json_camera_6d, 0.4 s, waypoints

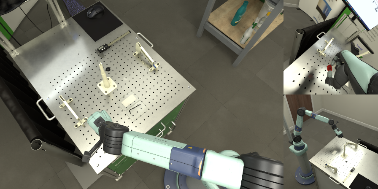R -167 137 833, -1 35 94, -69 -68 25, 10, tips 17 29 106, 18 63 107, 7 44 67, -10 41 59, -21 41 54. Camera 914, 1 -41 -91
{"arm": {"position": [-0.167, 0.137, 0.833], "rotation": [-0.724, 0.644, -0.248, -0.690, -0.680, 0.247], "gripper": 0.010, "thumb": [0.017, 0.029, 0.106], "index": [0.018, 0.063, 0.107], "middle": [0.007, 0.044, 0.067], "ring": [-0.010, 0.041, 0.059], "little": [-0.021, 0.041, 0.054]}}

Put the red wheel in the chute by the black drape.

{"arm": {"position": [-0.231, 0.087, 0.821], "rotation": [-0.666, 0.387, -0.637, -0.660, -0.704, 0.262], "gripper": 0.008, "thumb": [0.016, 0.031, 0.105], "index": [0.019, 0.059, 0.106], "middle": [0.007, 0.044, 0.067], "ring": [-0.010, 0.041, 0.060], "little": [-0.021, 0.040, 0.055]}}
